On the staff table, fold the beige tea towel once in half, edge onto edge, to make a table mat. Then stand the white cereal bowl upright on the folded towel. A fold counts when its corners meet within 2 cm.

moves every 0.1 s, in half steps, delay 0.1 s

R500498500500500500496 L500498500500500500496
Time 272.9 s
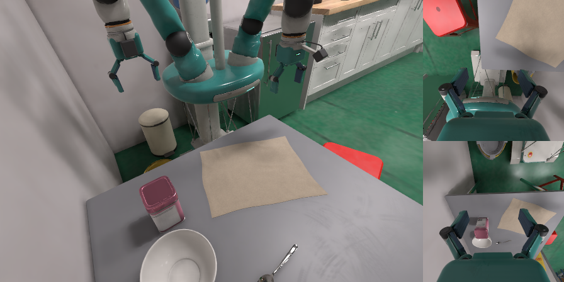C540 R438557386500600500586500552096e431476454 L549578403500600500414500448096e557496470

R504504501500506500500 L500502500500496500500
R510514500500516500491 L498508498500490500491
R516522499500526500500 L498512498500484500500
R521528498500532500492 L499514496500480500496
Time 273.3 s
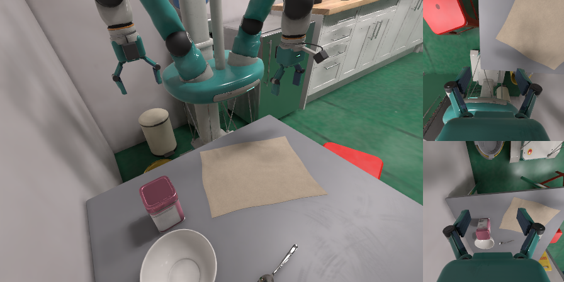C540 R440560386500600500591500542087e431477453 L549580402500600500418500443087e557497469

R523530498500534500500 L499518496500478500500
R523532498500536500496 L499520494500478500495
R525534498500538500500 L501520494500476500500
R525534498498540500495 L501520494500476500495
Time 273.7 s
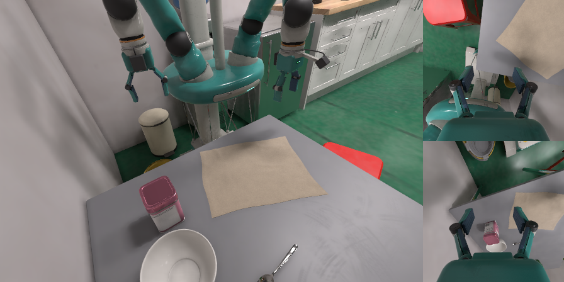C540 R444566385500600500598500520079e432477450 L549583401500600500427500432078e557499468

R525534498498538500500 L499518496500476500500
R523532498500538500496 L499518496498476500496
R523532498500536500500 L499518496498478500500
R523532498500536500495 L499518496500478500496
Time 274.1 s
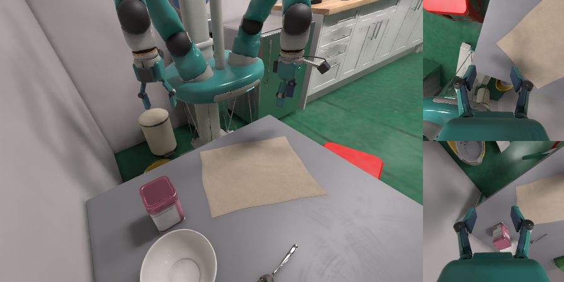C540 R450574384499600500600501492070e433479445 L549588400500600500441500419070e557501466

R525530498500536498500 L499518494500478500500
R523530498500536498496 L499518494500478500496
R523530498498534500500 L499518496500478500500
R523530498498534500496 L499516496500478500495
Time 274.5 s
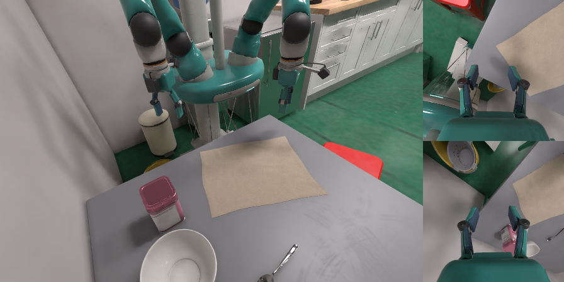C540 R455582384500600500593500463061e436482439 L549593398500600500457500410061e557504463

R522530500500534500500 L499516496500480500500
R521530498500536500495 L499518494500480500496
R521530498500534500500 L499518494500478500500
R521530498500534500497 L499516496498478500496
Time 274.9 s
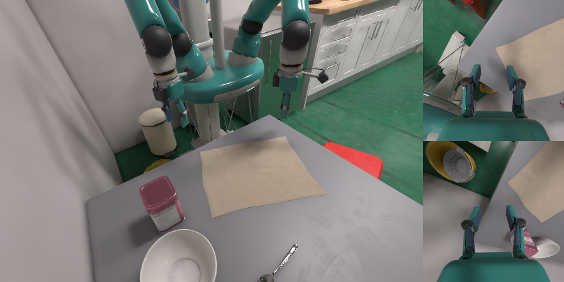C540 R460589383500600500580500440052e438484433 L549597397500600500471500404052e556507461

R522528500498532500500 L498516498498480500500
R522528500498532500496 L499516496500480500497
R521528498500534500500 L501516494500480500500
R521530498500534500497 L501516496500478500496
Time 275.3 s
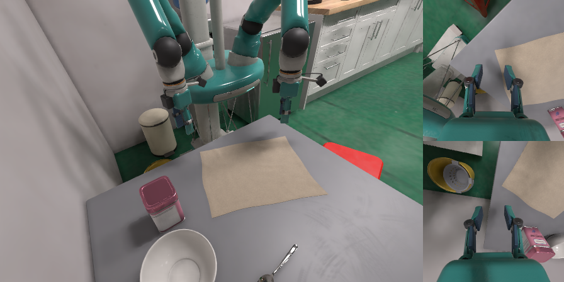C540 R465596383499600500563500422045e441487428 L549601396500600500486500401045e556510459

R523530498500534498500 L499518496500478500500
R523530498500534500496 L499516496500480500497
R521528498498534500500 L499516496500480500500
R520526500498532500497 L499516496500480500497
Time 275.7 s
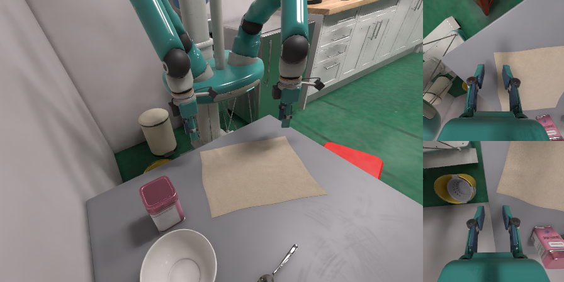C540 R469602382500600500545501410037e443490424 L548605395500600500500500400037e556512458

R518524499500528500500 L499514496500482500500
R516522499500526500496 L499512496498484500496
R514520499500522500500 L498510498498486500500
R510516500500518500500 L498508500500488500500
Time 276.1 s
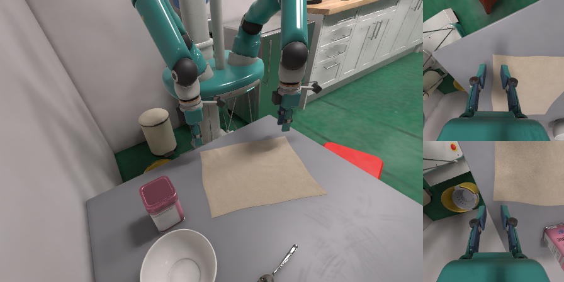C540 R474608382499600500523500403030e447494419 L548609394500600500515500401030e556515456

R506508499500514500500 L500504500
R504502501
R502498500
hold
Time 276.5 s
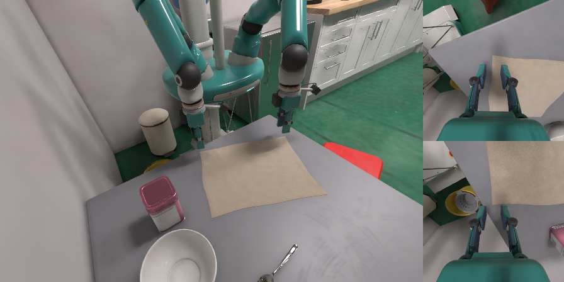C540 R475610381499600500517500401030e448496418 L548610394500600500517500402030e556516456

hold
hold
R498496502 L500496502500498500500
R498494502 L498494502
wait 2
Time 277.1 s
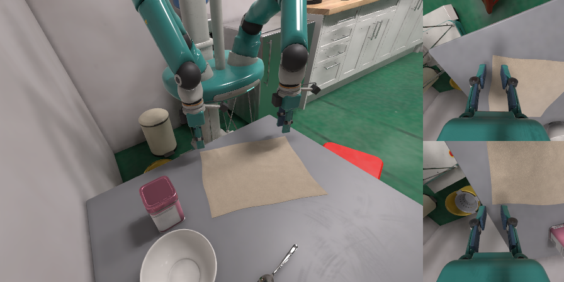C540 R474610382499600500517500401030e447495418 L548609394500600500518500402030e556516456

hold
R505524497498498500500 L503524496500508500500
R509546496 L503546492500512500500
R507548495500498498500 L503550492500508500500
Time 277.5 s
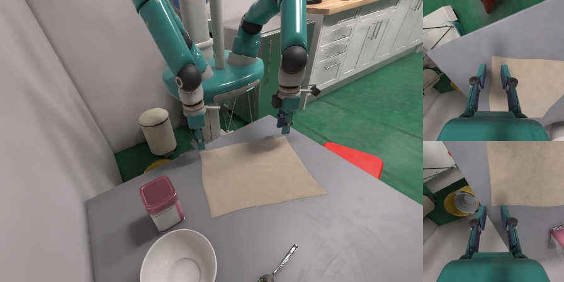C540 R475615381500600500518500402030e449499415 L548615393500600500514500401030e556520454

R502534498 L501534496
R498522502 L500520502
R498514502500500500494 L498514502500500500494
R500510500 L500510500
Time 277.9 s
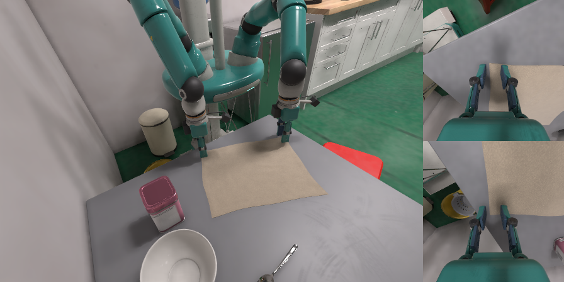C540 R476620380501600499519499402030e449502412 L549620392500600500512500401030e556523453

R501510496502500502488 L501510496500500500488
R501510496 L499510496
R498510500504500501492 L500510498504500501488
R498510498 L498510498
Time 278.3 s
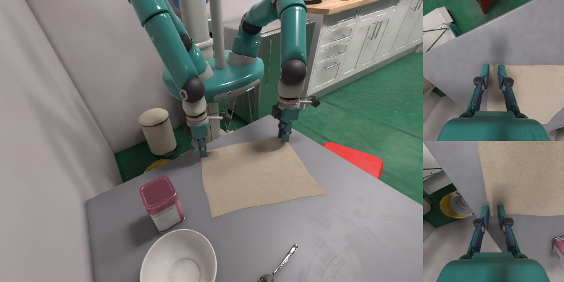C540 R476620379500600499519499402017e450502412 L549620391500600498512498401017e556523452

R500510498504500501493 L498510498504500501493
R500510500502500500494 L498510500502500500494
hold
R499508504502500500495 L499508504502500500495
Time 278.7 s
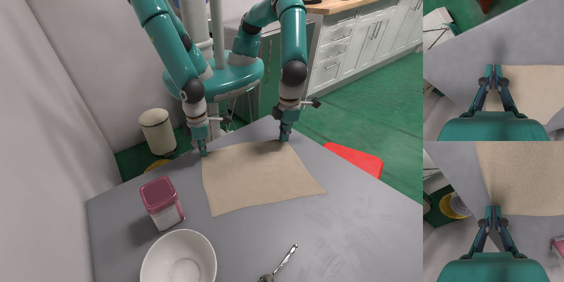C540 R476620378500600498519498402003e450503411 L549620390500600499512499401004e556525452

R499508504504500501500
hold
hold
hold
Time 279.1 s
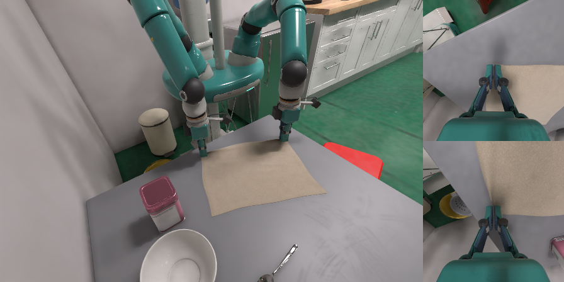C540 R476620378500600499519499402002e450503411 L549620390500600499512499401002e556525452

hold
hold
R495504528 L495504526
R490500553 L491498551
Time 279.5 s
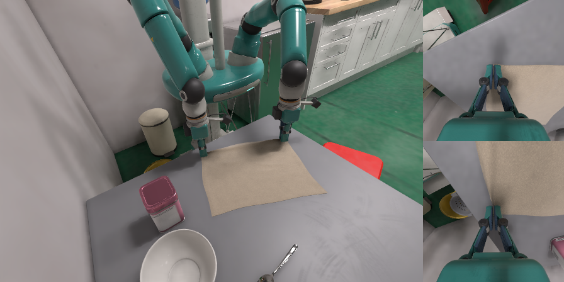C540 R476620378500600499519499402002e450503411 L549620390500600499513499401002e556525452

R488494569 L486492569
R485486571 L485486571
R487480559 L490480557
R493476539 L493476539
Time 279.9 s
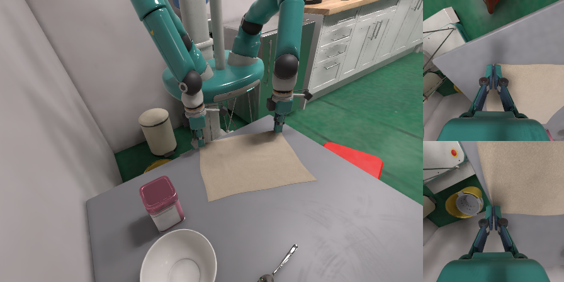C540 R473618393500600500519500402002e447496417 L546618405500600499512499401002e558512458

R498472510 L498472510498500500500
R503468484 L503466484494500499500
R507462463 L506460465490500498500
R509458453500502500500 L509456453486500498500
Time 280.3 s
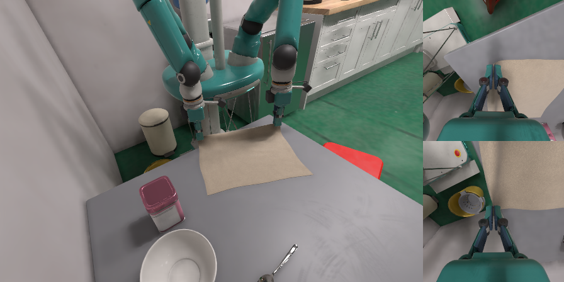C540 R474612392500600500519500402002e446493420 L546612404500600496512496401002e558508461

R509454449 L509454449486500498500
R508454447 L509452449484500497500
R508452445 L512452447482498497500
R511454441500502500500 L512454443482498497500
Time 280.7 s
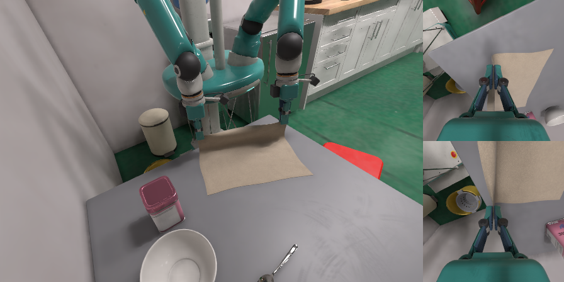C540 R476601379500600500518500402002e447492421 L549601392503599484513484402002e557506462

R511462439 L511462439482500497500
R511476437500502500500 L511474437480500498500
R510498431 L512496431478500498500
R511516427500502500500 L515516428478498496500
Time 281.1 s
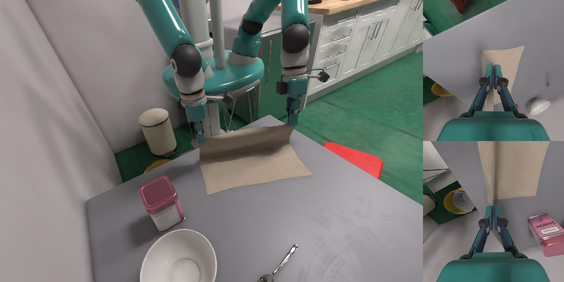C540 R478596367500600500516500401002e449494419 L551596380504596472513472405002e556508461

R511526429 L514530431478498496500
R511526441 L511530441480500496500
R506516469 L506516467486500499500
R500504490 L502504490
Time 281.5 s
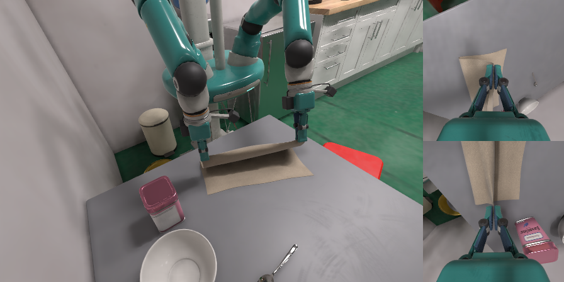C540 R481602354500600501516501401002e454505410 L554602366506591460513459410002e556517455

R498496500498502500500 L500496502498500500500
hold
L500498500
hold
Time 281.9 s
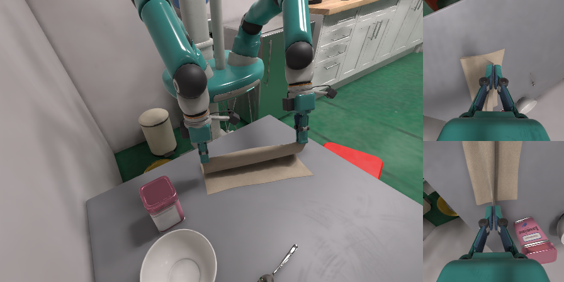C540 R480602353500600500515500401002e454506409 L554602366506591458513458410002e556518455

hold
hold
hold
hold
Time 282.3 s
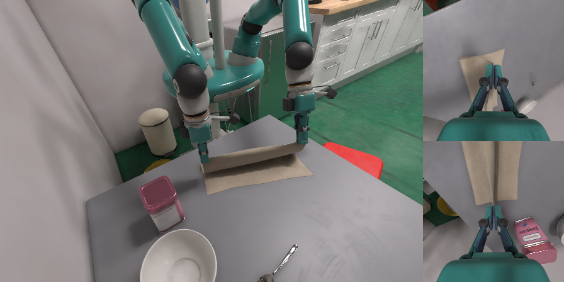C540 R480602353500600500515500401002e454506409 L554602366506591458513458410002e556518455

hold
R501508496 L502506490496500499500
R504518491 L504518480492500499500
R505526483500502500500 L505528472492500499500
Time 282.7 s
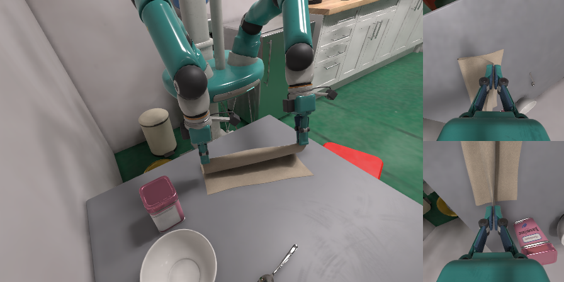C540 R481604352500600500515500401002e455508408 L554604364506590456512456411002e556521454

R505528474 L506528469492500499500
R506530469 L506530469494500499500
R506530465 L506528469
R506530465 L505526470
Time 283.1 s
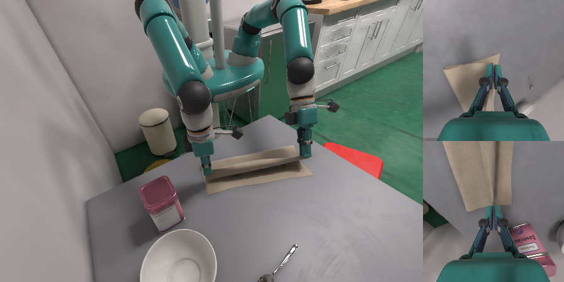C540 R482611346500600500514500401002e458516403 L555611357507588453512453413002e555531450

R504528466 L505522472498500500500
R503524470 L505516474
R504520476500500500520 L504512478498500500520
R502510488 L502506488
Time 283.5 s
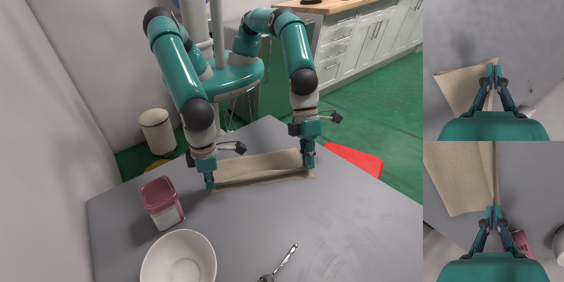C540 R483616340500600500514500401002e460524400 L556615352507588453512452413002e553539448

hold
hold
hold
R500498500
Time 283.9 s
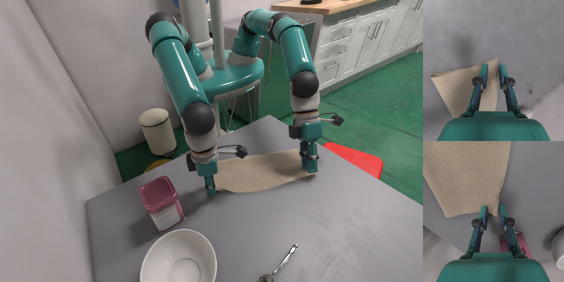C540 R483617339500600500514500401022e461527399 L557616351507588453512452413022e552543447

R500494500 L500494502
R500480500 L498480510
R500464500 L497464516
R500452502 L496450522
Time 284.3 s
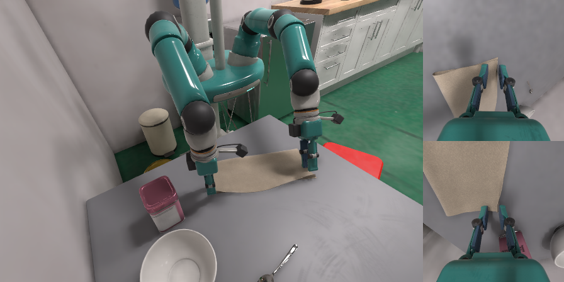C540 R483614338500600500514500401022e461525399 L556613352507588452512452413022e553538448

R499444504500500500507 L495444530500500500507
R498436512 L493436541
R497434518 L491436547
R497456516 L494456535
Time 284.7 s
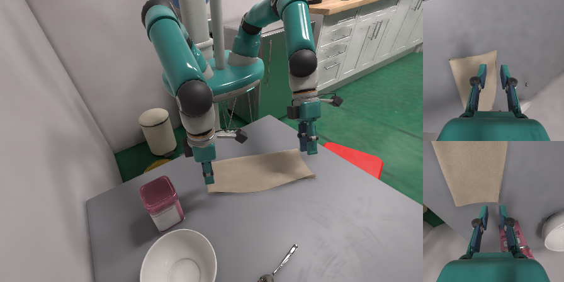C540 R483601340500600500514500401029e459517403 L555600360507587452512451413029e556520454

hold
R500500500 L500500500
L500498498
hold
